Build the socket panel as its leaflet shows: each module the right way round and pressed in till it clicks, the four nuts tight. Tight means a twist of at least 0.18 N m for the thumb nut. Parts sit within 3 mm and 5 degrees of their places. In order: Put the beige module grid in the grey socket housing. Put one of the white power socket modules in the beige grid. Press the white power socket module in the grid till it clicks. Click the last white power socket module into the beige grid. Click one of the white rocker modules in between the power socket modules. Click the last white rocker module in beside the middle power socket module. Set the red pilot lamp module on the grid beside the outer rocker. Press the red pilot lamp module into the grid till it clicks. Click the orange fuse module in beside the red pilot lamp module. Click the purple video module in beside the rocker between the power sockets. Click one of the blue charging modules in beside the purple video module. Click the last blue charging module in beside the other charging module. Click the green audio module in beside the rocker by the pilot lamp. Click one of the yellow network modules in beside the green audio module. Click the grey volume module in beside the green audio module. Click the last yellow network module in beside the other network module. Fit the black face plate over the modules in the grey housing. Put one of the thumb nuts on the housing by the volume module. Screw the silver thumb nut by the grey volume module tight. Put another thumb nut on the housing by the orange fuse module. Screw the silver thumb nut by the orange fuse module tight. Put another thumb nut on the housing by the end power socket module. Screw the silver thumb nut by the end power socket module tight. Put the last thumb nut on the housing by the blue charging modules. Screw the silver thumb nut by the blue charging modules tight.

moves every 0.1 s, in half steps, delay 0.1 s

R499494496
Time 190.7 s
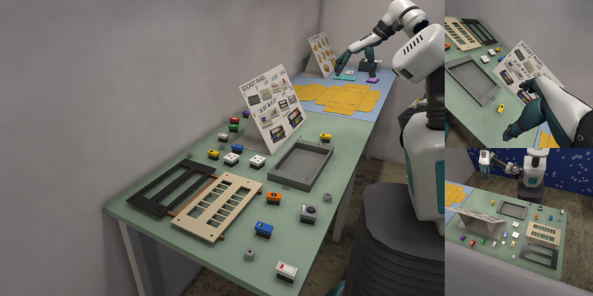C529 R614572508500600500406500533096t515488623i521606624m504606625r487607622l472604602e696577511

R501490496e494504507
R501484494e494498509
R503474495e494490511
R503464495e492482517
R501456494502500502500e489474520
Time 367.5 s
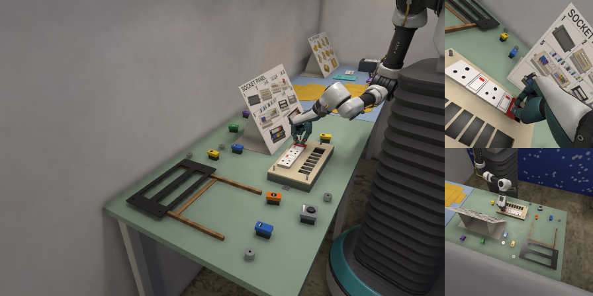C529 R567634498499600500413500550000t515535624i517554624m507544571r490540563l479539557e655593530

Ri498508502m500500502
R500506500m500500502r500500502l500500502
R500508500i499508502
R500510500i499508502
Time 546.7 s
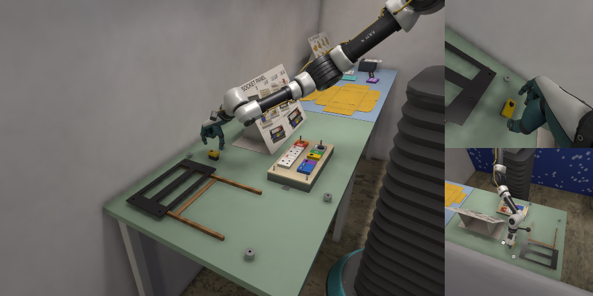C529 R483634498500600500420500560041t515508624i515585625m506544574r490540566l478540559e582567494

R503524497
R500520498
R502516498
R502512498
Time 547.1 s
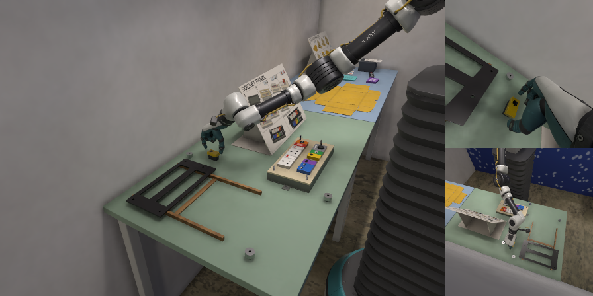C529 R482639498500600500420500560041t515508624i515585625m506544574r490540566l478540559e581568490

R502510498
R502506498
hold
R504498499
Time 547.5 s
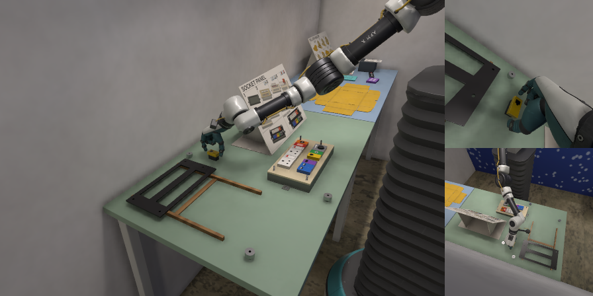C529 R482641498500600500420500560041t515508624i515585625m506544574r490540566l478540559e580568487

hold
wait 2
Rt500507500i500494500
hold
Ri500494500
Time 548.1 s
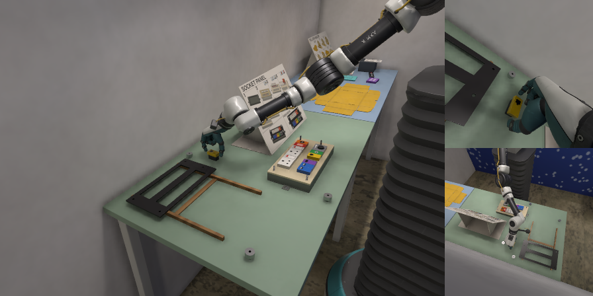C529 R482641498500600500420500560039t515509624i515584625m506544574r490540566l478540559e580568486

Rt500504500i500495500
Ri500495500
Rt500503500i500495500
Rt500503500i500496500
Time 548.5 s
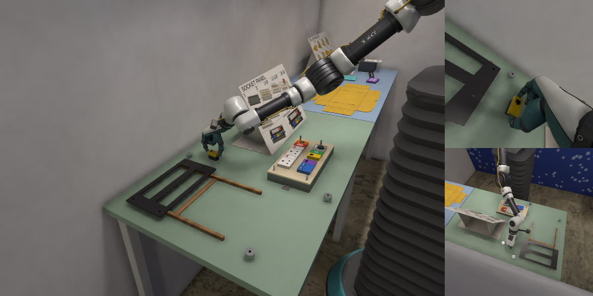C529 R482641498500600500420500560029t515516624i515576625m506544574r490540566l478540559e580568486

Rt500504500i500501500
Rt501509499i501491499m500500499r500500499
Rt502520496i502479495m500500497r500500497l501500498
Rt503528493i504470491
Rm500500497r500500497l501501497
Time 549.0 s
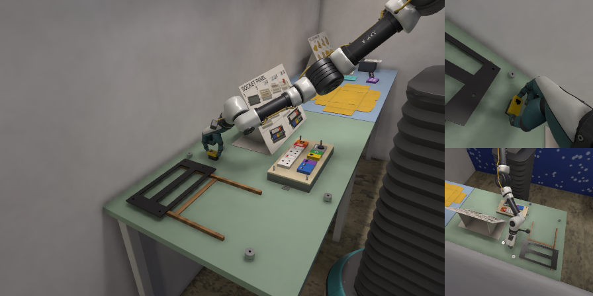C529 R482641498500600500420500560024t515519624i515573625m506544572r490540564l479540558e580568486

Rt503530492i504471491m500500497r500500497
R504492499m500500497l500500498
R504482501m500500497r500500497l500500498
R502470500
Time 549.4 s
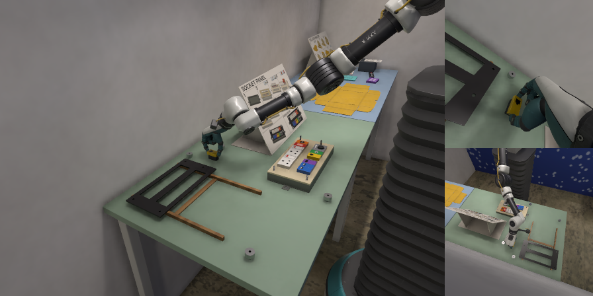C529 R483641498500600500420500560024t515519624i517573625m506544568r490540561l479540555e580568487

R502456500m500500497r500501497l500501498
R504446499
R513438495504498499500m500500497r500501498l500501498
R525438487511494498500
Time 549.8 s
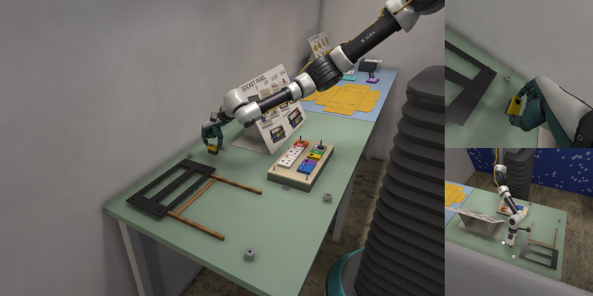C529 R483633498499600500420499560024t515519624i517573625m506544565r490541558l478541553e582567493

R550454476521488497500m500501498r500501498l500501498
R570472468528484496500
R586486464529484498500
R588490462525484499500r499502499
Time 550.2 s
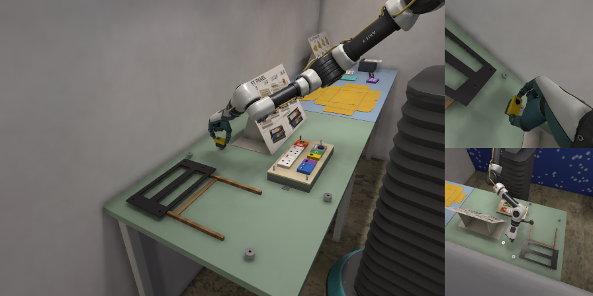C529 R492626494500599515416493553024t515519624i517573625m506545563r490542556l478542551e588567503

R590492465520486500500
R591492467516488502500
R590492471512490503500
R590490471509490504500
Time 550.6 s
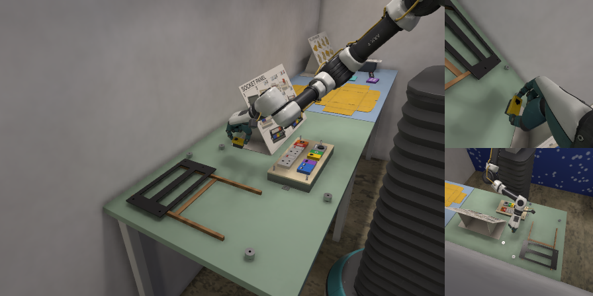C529 R510624488497596527411485544024t515519624i517573625m506545563r490543556l478542551e598571509

R588490472505492505500
R588490472501494504500
R590490475497496503500
R592488473493498503500t504530491
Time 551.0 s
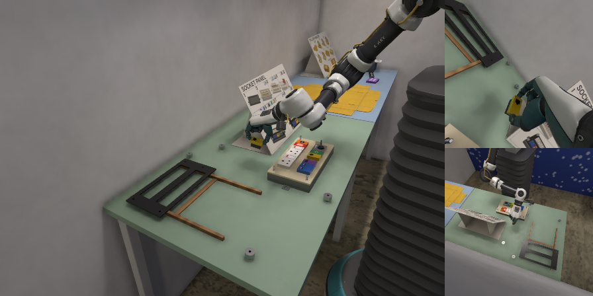C529 R526622483492595530410481539024t515519624i517573625m506545563r489543556l478542551e610573514

R590488475489500502500
R586488474487502501500
R586490474485504501500
R587492476484506498500
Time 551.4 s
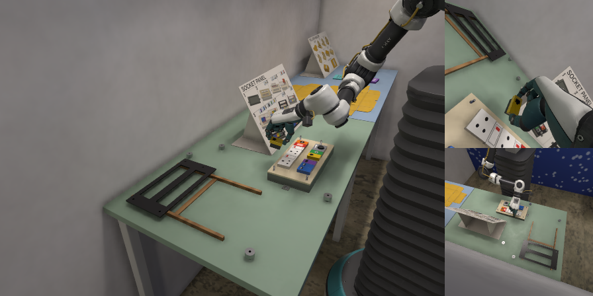C529 R544620478490597523410481540024t516520624i517573625m506545563r489543556l478542551e622575517

R582496479482508496500
R578500482481510494500
R571506483481510494500
R563510485483510492500
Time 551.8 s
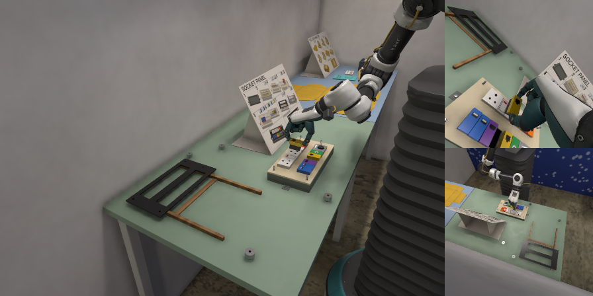C529 R560620474493599511412489547024t516520624i517573625m506545563r489543556l478542551e637577516

R554514487485510493500
R545516490487510493500
R532522493491508494500
R520524494493506494500
